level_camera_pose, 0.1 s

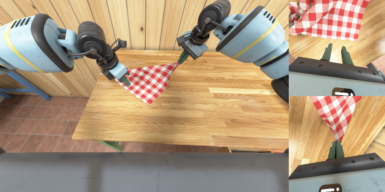R 190 304 436, -15 96 24, -59 -28 76, 2. L -89 326 310, 25 95 18, 69 -4 -73, 30. Base. Head 0 55. Camera 1248, 0 82 57, 100 0 0
R547576359485596524441472576002 L478582328525595518569496427030 B500500500 E500500

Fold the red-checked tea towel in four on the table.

R548576359485596524441472576000 L487586324516598513572497431030
